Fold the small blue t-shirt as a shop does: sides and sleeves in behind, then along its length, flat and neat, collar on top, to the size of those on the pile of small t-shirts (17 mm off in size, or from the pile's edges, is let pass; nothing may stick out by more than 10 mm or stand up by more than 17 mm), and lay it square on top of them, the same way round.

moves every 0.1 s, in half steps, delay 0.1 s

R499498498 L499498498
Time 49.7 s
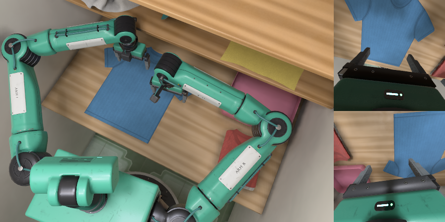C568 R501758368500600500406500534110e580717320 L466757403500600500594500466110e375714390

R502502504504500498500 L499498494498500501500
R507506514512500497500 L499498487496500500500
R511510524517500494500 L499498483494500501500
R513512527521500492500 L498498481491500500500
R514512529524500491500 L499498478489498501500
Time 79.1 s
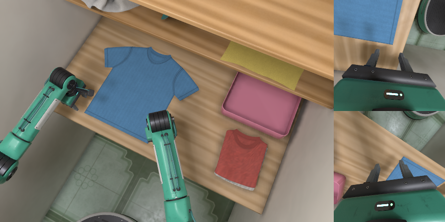C568 R491788333501600499404500472049e509745243 L405794377500600500456500410049e356749298

R463528520501464502491 L508520498500500500491
R465530519502466499500 L507520497
R471530518502466499491 L505522496500500500491
R474530515500466500500 L505522497
R476530511500466500500 L505522497
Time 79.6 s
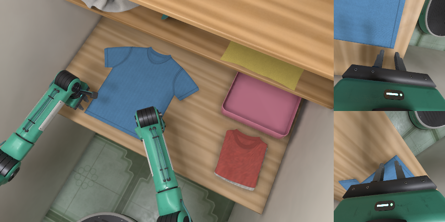C568 R482797339500600500419500442030e505743249 L406800377500600499456499410030e357750297

R482528509503466501500 L505522497
R486528507503464501500 L503522496
R491528504500464500500 L501520497
R492526502500466500500 L501518497
R494524501500470500500 L501516497
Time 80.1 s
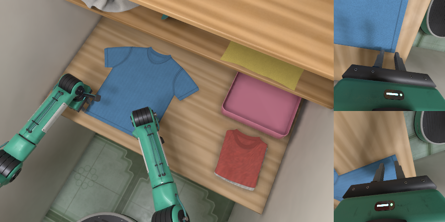C568 R477805342500600500443500418030e502742252 L407807377500600499456499410030e359750297

R496520500500476500500 L501514497
R499516498502486499500 L499512498
R499512498 L499510498
R501506497
L501500497
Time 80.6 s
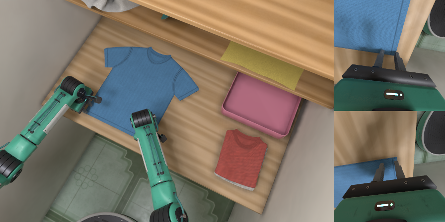C568 R477811342500600500455500410030e501742253 L408811377500600499456499410030e359750297

hold
R499498498
R501500497
R501504493 L500502500503500501500
R501508488499500503500 L501506502503502501500
L500506500
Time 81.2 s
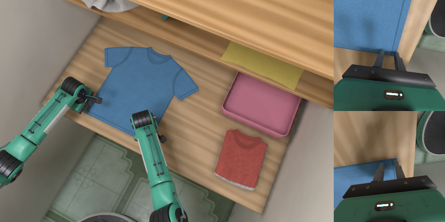C568 R477812341500600500455500411030e502742252 L408812377500600500455500411030e359750297

R502500495
R501498497
hold
hold
R499500498 L501500497
R499504498 L501502497
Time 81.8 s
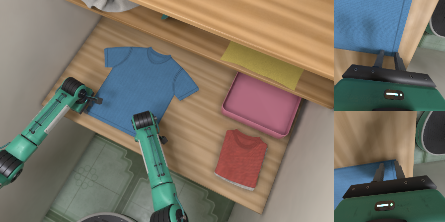C568 R477812341499600500455499411030e502742252 L408812377500600500455500411030e359750297

R499504498 L499504498
R501504497 L499504498
R501504497 L501504497
R501504497 L500504496
R499504498
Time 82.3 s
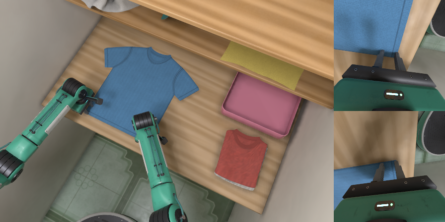C568 R477814341499600500455500411030e501742252 L408814377500600501455500411030e360750297

R499506498 L499504498
R499506498
R501506497
hold
hold
hold
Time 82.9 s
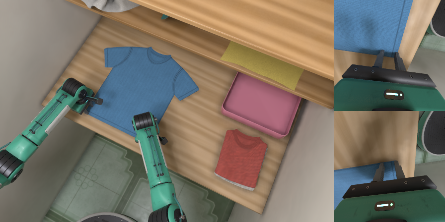C568 R477815341499600500455499410030e500742252 L408814377500600500455500411030e360750297

R501504497499500498495 L500504496500500500495
hold
hold
hold
R501506497502500499496 L499504498500500500496
hold
